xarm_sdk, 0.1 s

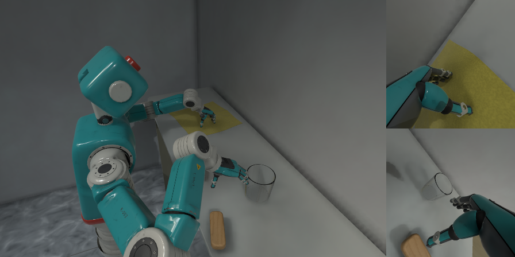R 331 -205 132, 8 0 -100, 99 -9 8, 63, tips 10 -8 81, 14 69 82, 3 70 83, -8 71 80, -18 68 68. L 455 226 18, 0 0 -100, -98 -19 0, 59, tips 10 4 82, 14 -64 84, 3 -66 83, -8 -66 80, -19 -65 69. Camera 136 -535 546, 26 79 -56, 94 -33 -3
right.set_servo_cartesian([330.5, -204.9, 131.8, 175.3, -0.2, 84.7])
right.set_gripper_position(850)
right.move_thumb(10.2, -7.9, 81.3)
right.move_index(13.7, 68.6, 82.4)
right.move_middle(2.7, 69.7, 82.8)
right.move_ring(-8.0, 70.8, 80.0)
right.move_little(-18.1, 67.6, 68.1)
left.set_servo_cartesian([455.2, 226.3, 17.8, -180.0, 0.0, -79.1])
left.set_gripper_position(786)
left.move_thumb(9.9, 3.9, 81.9)
left.move_index(13.6, -63.7, 83.8)
left.move_middle(2.7, -65.5, 83.0)
left.move_ring(-8.3, -66.4, 80.2)
left.move_little(-18.6, -65.2, 69.5)

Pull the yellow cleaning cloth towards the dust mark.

right.move_thumb(10.3, -8.3, 81.7)
right.move_index(13.7, 70.0, 82.4)
right.move_middle(2.6, 69.7, 82.8)
right.move_ring(-8.1, 71.3, 79.8)
right.move_little(-18.5, 69.2, 67.1)
left.set_servo_cartesian([455.5, 226.3, 12.1, -180.0, 0.0, -79.1])
left.set_gripper_position(784)
left.move_thumb(10.0, 3.9, 81.9)
left.move_index(13.8, -66.1, 82.9)
left.move_middle(2.7, -66.1, 83.0)
left.move_ring(-8.3, -66.2, 80.2)
left.move_little(-18.7, -66.3, 69.4)
